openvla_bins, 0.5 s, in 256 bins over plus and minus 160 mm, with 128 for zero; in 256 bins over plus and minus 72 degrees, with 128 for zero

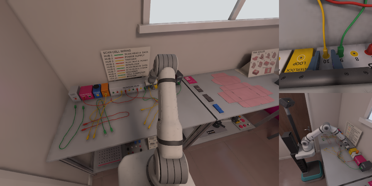R 97 -58 1024, -9 42 90, -97 16 -17, 28. Base. Camera 727, 0 -72 -70

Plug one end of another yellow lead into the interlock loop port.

126 126 94 128 120 120 65 128 128 128
